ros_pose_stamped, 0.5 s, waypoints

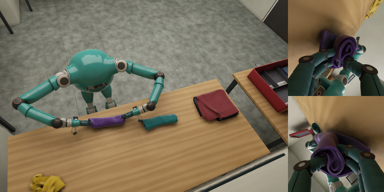R 470 -119 854, 13 91 -39, -49 -29 -82, 3, tips 0 -12 144, 12 8 145, -12 9 145. L 502 109 855, -12 -91 -39, 40 -41 82, 0, tips 0 11 143, 12 -5 144, -12 -6 145. Base. Camera 1116 -74 2130, -48 27 -83, 37 92 8
right_pose: {position: {x: 0.4703, y: -0.1188, z: 0.8539}, orientation: {x: -0.797, y: 0.249, z: 0.090, w: 0.543}}
right_gripper: {position: 0.0034}
right_thumb: {thumb_x: 0.0000, thumb_y: -0.0121, thumb_z: 0.1437}
right_index: {index_x: 0.0115, index_y: 0.0080, index_z: 0.1447}
right_middle: {middle_x: -0.0115, middle_y: 0.0088, middle_z: 0.1452}
left_pose: {position: {x: 0.5025, y: 0.1089, z: 0.8555}, orientation: {x: 0.823, y: 0.142, z: -0.162, w: 0.526}}
left_gripper: {position: 0.0000}
left_thumb: {thumb_x: 0.0000, thumb_y: 0.0107, thumb_z: 0.1434}
left_index: {index_x: 0.0115, index_y: -0.0049, index_z: 0.1441}
left_middle: {middle_x: -0.0115, middle_y: -0.0059, middle_z: 0.1448}
base: {forward: 0.0000, left: 0.0000, turn_left: 0.000}

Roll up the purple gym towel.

right_pose: {position: {x: 0.4730, y: -0.1167, z: 0.8536}, orientation: {x: -0.767, y: 0.368, z: 0.165, w: 0.499}}
right_gripper: {position: 0.0000}
right_thumb: {thumb_x: 0.0000, thumb_y: 0.0122, thumb_z: 0.1298}
right_index: {index_x: 0.0115, index_y: -0.0096, index_z: 0.1360}
right_middle: {middle_x: -0.0115, middle_y: -0.0100, middle_z: 0.1360}
left_pose: {position: {x: 0.5022, y: 0.1122, z: 0.8552}, orientation: {x: 0.806, y: 0.273, z: -0.225, w: 0.475}}
left_thumb: {thumb_x: 0.0000, thumb_y: -0.0118, thumb_z: 0.1306}
left_index: {index_x: 0.0115, index_y: 0.0113, index_z: 0.1361}
left_middle: {middle_x: -0.0115, middle_y: 0.0121, middle_z: 0.1348}
